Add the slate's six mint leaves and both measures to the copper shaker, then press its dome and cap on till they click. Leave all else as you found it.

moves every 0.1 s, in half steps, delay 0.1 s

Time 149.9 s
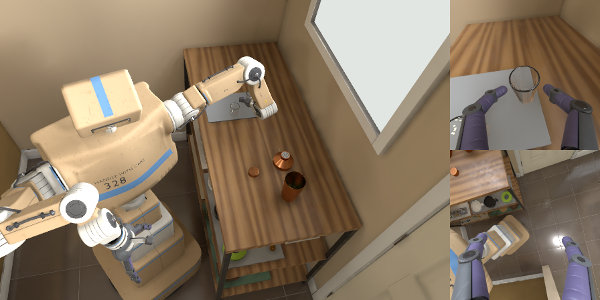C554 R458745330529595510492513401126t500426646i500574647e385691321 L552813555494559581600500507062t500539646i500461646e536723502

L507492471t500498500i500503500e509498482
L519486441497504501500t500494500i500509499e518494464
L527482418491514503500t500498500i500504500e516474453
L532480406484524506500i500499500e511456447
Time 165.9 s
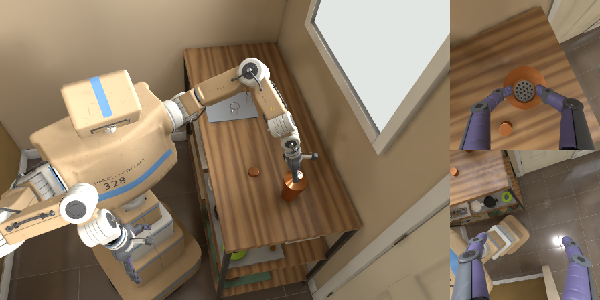C554 R458745330529595510492513401126t500426646i500574647e385691321 L590786426534594494482500402033t500524645i500474646e536699472

Lt500505500i500496500
Lt500515501i500487500
hold
L496496499i500492501
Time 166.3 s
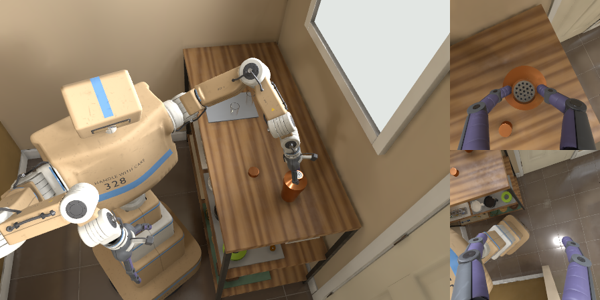C554 R458745330528595510492513401126t500426646i500574647e385691321 L590787426534594494482500402047t500531645i500468646e536699472

hold
hold
hold
hold
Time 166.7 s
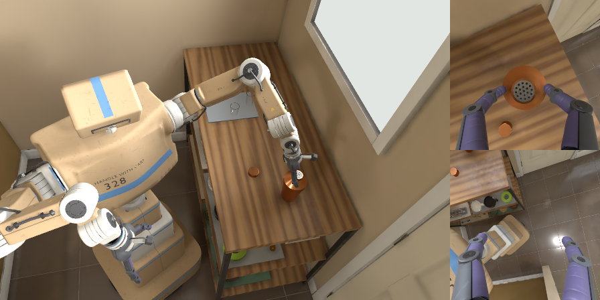C554 R458745330529595510492513401126t500426646i500574647e385691321 L590787426534594494482500402064t500540646i500460647e536699472

hold
hold
hold
hold
